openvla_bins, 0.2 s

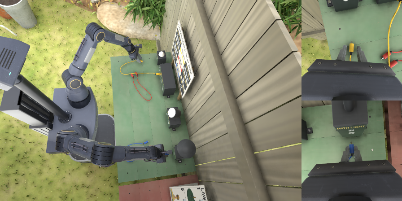R 102 362 1225, 46 28 84, 14 91 -38, 14. L -90 -344 1537, 45 41 79, -15 91 -39, 32. Base. Camera 1315, 5 -39 -92

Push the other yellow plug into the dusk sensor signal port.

128 128 128 128 128 128 0 128 131 135 128 128 128 74 128 128 128
